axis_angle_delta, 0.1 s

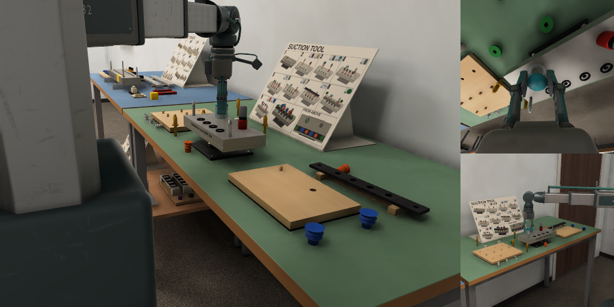R 554 -535 900, 0 0 -100, -90 43 0, 35. Base. Camera -391 -135 1109, 86 -39 -32, -41 -91 2

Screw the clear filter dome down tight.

rotation: 0.00 0.00 -1.00 31.9; gripper: 2.4
base: 0.0 0.0 0.0
